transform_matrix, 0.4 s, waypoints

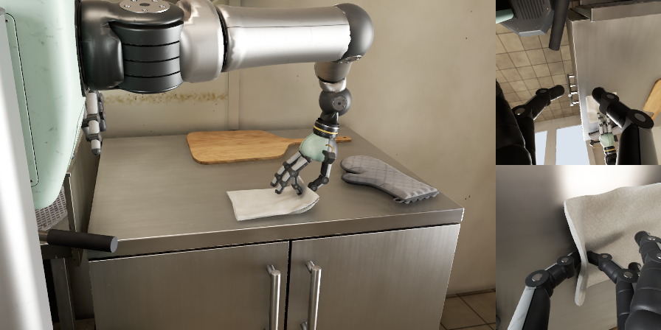R 420 -617 30, -1 24 -97, 2 97 24, 1, tips 0 -4 145, 23 78 145, 0 15 146, -23 77 145. L 290 -145 249, 12 -21 -97, 97 -16 16, 36, tips 0 28 145, 23 -102 130, 0 -26 147, -23 -103 129. Camera -601 -224 521, 91 -21 -37, -22 -97 2
right matrix: -1.000 0.021 -0.005 0.420 0.019 0.970 0.244 -0.617 0.010 0.244 -0.970 0.030; gripper: 0.001; thumb: 0.000 -0.004 0.145; index: 0.023 0.078 0.145; middle: 0.000 0.015 0.146; ring: -0.023 0.077 0.145
left matrix: 0.184 0.975 0.125 0.290 0.966 -0.155 -0.208 -0.145 -0.184 0.159 -0.970 0.249; gripper: 0.036; thumb: 0.000 0.028 0.145; index: 0.023 -0.102 0.130; middle: 0.000 -0.026 0.147; ring: -0.023 -0.103 0.129

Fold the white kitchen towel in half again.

right matrix: -1.000 0.020 -0.003 0.420 0.019 0.955 0.297 -0.625 0.009 0.296 -0.955 0.025; thumb: 0.000 0.005 0.141; middle: 0.000 0.002 0.141; ring: -0.023 0.078 0.146
left matrix: 0.184 0.975 0.124 0.290 0.966 -0.156 -0.208 -0.146 -0.183 0.158 -0.970 0.249; index: 0.023 -0.103 0.129; middle: 0.000 -0.026 0.146
